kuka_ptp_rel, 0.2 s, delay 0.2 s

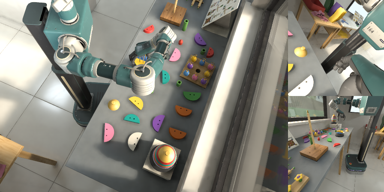R joints 101 20 -109 97 136 -96 -122, 366 -18 1014, -12 -2 -99, -97 -21 12, 65, tips 15 7 125, 24 86 126, 7 87 125, -10 40 66, -21 39 60. Torso joints 731. Base. Camera 384 -652 2061, 1 38 -93, 100 6 4

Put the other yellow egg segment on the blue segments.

PTP_REL {A1 -0.16, A2 4.20, A3 -0.01, A4 1.72, A5 0.81, A6 3.23, A7 4.43}
GRIP(65.1)
